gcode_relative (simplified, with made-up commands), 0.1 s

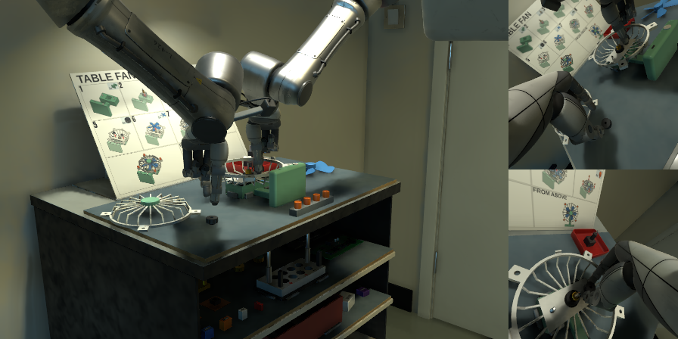R 632 -64 61, 0 1 -100, 68 -74 -1, 7, tips 16 33 134, 17 63 135, 7 48 72, -11 44 63. L 519 147 68, 0 0 -100, -95 30 0, 19, tips 14 -26 134, 16 -75 135, 7 -46 80, -11 -44 71. Camera -245 675 346, 75 -62 -25, -64 -77 -2

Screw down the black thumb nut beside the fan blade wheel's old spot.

T1 G91 G1 X0.1 Y0.2 Z0.0 A-0.1 B0.0 C-0.4 S0.0
T1 M100 (middle) 0.0 0.0 -0.9
T1 M100 (ring) 0.0 0.8 -1.0
T2 G91 G1 X0.0 Y0.1 Z0.0 A0.0 B0.0 C0.0 S18.7
